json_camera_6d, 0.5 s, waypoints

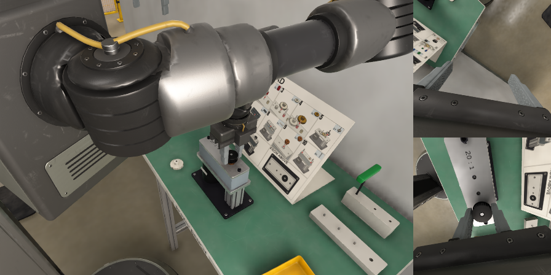R 67 49 753, 0 73 68, 84 -37 39, 35. L -177 -412 883, 0 73 68, -83 -37 41, 110. Base. Camera 1554, 0 -73 -68
{"right": {"position": [0.067, 0.049, 0.753], "rotation": [-0.539, -0.571, 0.620, 0.843, -0.368, 0.394], "gripper": 0.035}, "left": {"position": [-0.177, -0.412, 0.883], "rotation": [-0.553, 0.567, -0.611, -0.833, -0.375, 0.406], "gripper": 0.110}, "base": [0.000, 0.000, 0.000]}

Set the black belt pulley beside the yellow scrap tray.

{"right": {"position": [0.065, 0.039, 0.745], "rotation": [-0.538, -0.573, 0.618, 0.843, -0.365, 0.395], "gripper": 0.000}, "left": {"position": [-0.178, -0.412, 0.883], "rotation": [-0.553, 0.568, -0.610, -0.833, -0.375, 0.406], "gripper": 0.110}, "base": [0.000, 0.000, 0.000]}
